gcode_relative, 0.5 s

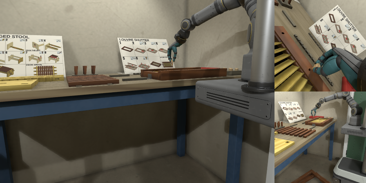R 615 44 896, 1 1 -100, 97 26 1, 11, tips 13 26 105, 18 50 105, 4 49 106. Base. Camera -389 582 893, 94 -29 -17, -30 -95 -2

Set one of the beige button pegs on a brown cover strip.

G91 G1 X-0.9 Y0.1 Z-8.1 A0.0 B0.0 C0.0 S0.0
